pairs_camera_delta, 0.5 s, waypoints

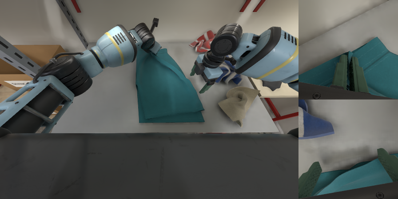R 237 -86 492, 1 46 89, 22 87 -45, 100. L 30 -315 602, 26 -28 92, 76 64 -2, 6. Base. Head 0 63. Camera 1190, 0 -46 -89

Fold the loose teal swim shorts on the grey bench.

R: position x=+0 y=+0 z=+0 rotation rx=+0.0 ry=+0.1 rz=+0.0 | L: position x=+6 y=+2 z=+2 rotation rx=-0.5 ry=+1.4 rz=-1.8
